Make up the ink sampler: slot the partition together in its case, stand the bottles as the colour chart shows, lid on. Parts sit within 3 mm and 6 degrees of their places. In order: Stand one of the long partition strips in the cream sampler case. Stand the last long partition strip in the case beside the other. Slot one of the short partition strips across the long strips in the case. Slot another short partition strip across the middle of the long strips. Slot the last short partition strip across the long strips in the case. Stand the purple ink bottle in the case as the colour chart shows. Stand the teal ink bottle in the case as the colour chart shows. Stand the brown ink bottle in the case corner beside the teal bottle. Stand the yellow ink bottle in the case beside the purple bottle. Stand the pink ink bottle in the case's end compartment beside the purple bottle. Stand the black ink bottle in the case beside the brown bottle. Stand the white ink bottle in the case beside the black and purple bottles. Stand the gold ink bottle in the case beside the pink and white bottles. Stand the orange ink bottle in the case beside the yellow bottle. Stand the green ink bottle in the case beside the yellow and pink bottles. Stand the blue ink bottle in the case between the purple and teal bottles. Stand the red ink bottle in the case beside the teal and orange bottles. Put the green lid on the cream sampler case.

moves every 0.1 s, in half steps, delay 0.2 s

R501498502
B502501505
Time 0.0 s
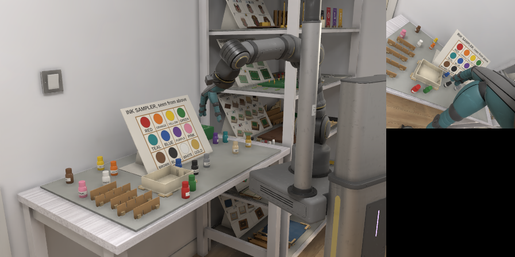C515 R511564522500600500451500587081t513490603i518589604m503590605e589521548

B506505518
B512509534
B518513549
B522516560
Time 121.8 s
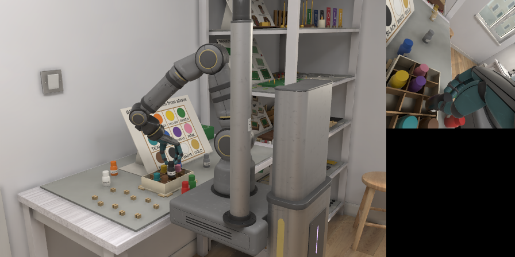C515 R477614563500600500593500536016t513524604i518553605m503554605e513521530

R501550502
R501552502
R500544502
R500528502t500509498i500494499e485508517
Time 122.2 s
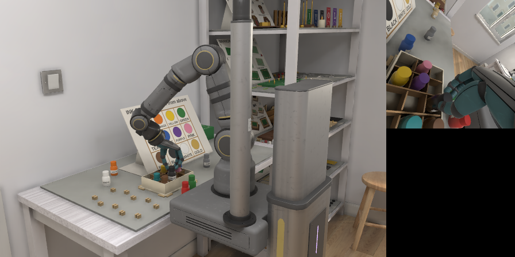C515 R477620563500600500593500536016t513524604i518553605m503554605e511522532

Rt500508498i500495499
hold
R502502500
hold
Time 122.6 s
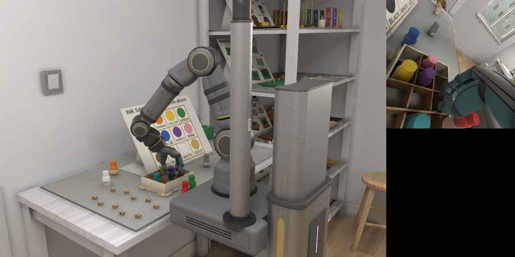C515 R477625563500600500593500536016t513524604i518553605m503554605e507524534

hold
Rt500506498i500497499m500498499
Rt500502500i500499500m500499500
Rt500499500i500501500m500501500
Rt500499500i500501500m500501500
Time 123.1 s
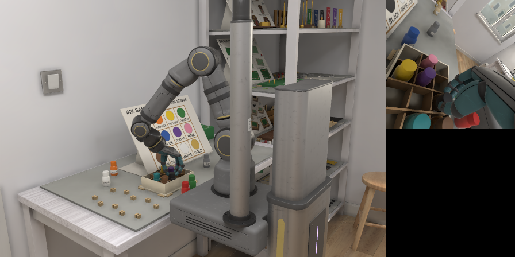C515 R477625563500600500593500536017t513524604i518553605m503554605e508524535

R500500502t500498500i500502500m500502500
R500498502t500498500i500503500m500503500
R500486502t500494500i500507500m500506500
R495470503t500494500i500507500m500507500
R472452505500494500500i500506500
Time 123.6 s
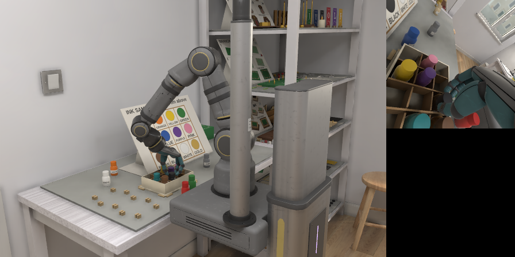C515 R477625563500600500593500536022t513522604i518555605m503556605e508524535

R446444511500488500500
R411458516500478500500m501501500
R385478520500472500500
R368494524500468500500
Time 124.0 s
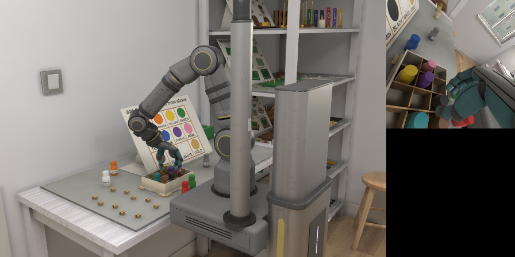C515 R473619563500600500592500538034t512516604i518562605m503563605e509523533

R362502524500468500500
R361504526500468500500
R359504526500466502500
R359504526500466502500
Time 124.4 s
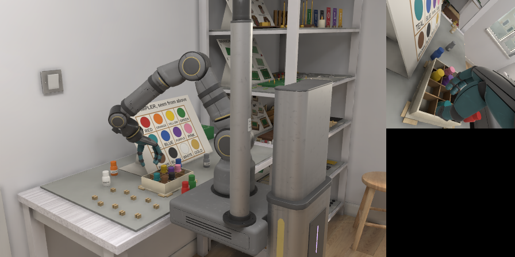C515 R454616567501600500585500553035t512516604i518563605m504563605e498528537

R361506526501466502500
R368506524501468502500
R381508523501470502500
R411518516501478502500
